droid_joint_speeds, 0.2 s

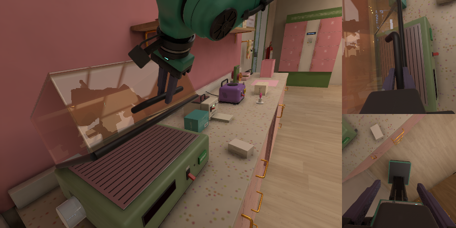R joints 133 10 -72 82 133 -115 89, 327 33 498, 0 0 -100, 0 -100 0, 80. L joints 150 2 101 117 74 63 14, 357 545 349, 56 13 -81, -60 -61 -52, 16. Torso joints 887. Camera -57 586 466, 92 -12 -38, -16 -98 -9

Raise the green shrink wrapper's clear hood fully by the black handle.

[-0.01, -0.03, -0.01, -0.04, -0.02, 0.00, -0.02, 0.00, -0.15, 0.26, -0.13, -0.95, -0.22, 0.35, 0.65, 0.88, 0.000]
